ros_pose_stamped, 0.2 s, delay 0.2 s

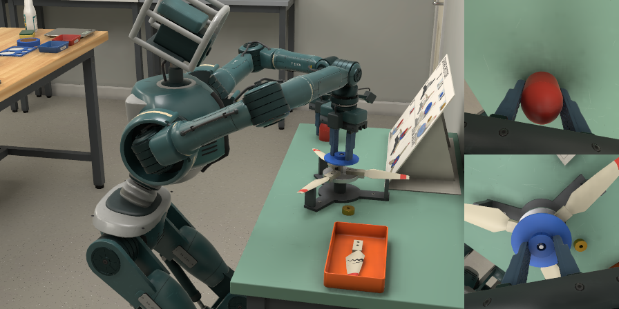R 461 -6 115, 0 0 -100, 87 -50 0, 35. L 379 388 19, 1 0 -100, 87 -49 1, 49. Base. Camera 613 -1713 791, -23 90 -37, 97 24 -1
right_pose: {position: {x: 0.4610, y: -0.0059, z: 0.1146}, orientation: {x: -0.865, y: -0.502, z: 0.002, w: 0.001}}
right_gripper: {position: 0.0345}
left_pose: {position: {x: 0.3790, y: 0.3883, z: 0.0194}, orientation: {x: 0.862, y: 0.506, z: 0.002, w: 0.003}}
left_gripper: {position: 0.0488}
base: {forward: 0.0000, left: 0.0000, turn_left: 0.000}

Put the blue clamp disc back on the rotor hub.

right_pose: {position: {x: 0.4606, y: -0.0065, z: 0.1078}, orientation: {x: -0.865, y: -0.501, z: 0.002, w: 0.001}}
right_gripper: {position: 0.0000}
left_pose: {position: {x: 0.3788, y: 0.3885, z: 0.0193}, orientation: {x: 0.862, y: 0.506, z: 0.002, w: 0.003}}
left_gripper: {position: 0.0392}
base: {forward: -0.0002, left: 0.0001, turn_left: 0.000}
